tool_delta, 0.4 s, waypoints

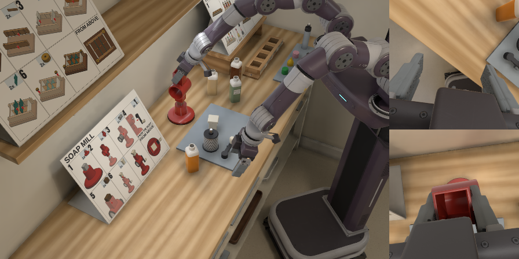R -74 1089 1426, -46 86 21, 42 1 91, 47. L 131 1079 947, -31 95 7, 0 -7 100, 88. Base. Camera 1307, 0 70 71, 100 1 0

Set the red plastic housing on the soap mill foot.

R498504502499501499490 L500501500
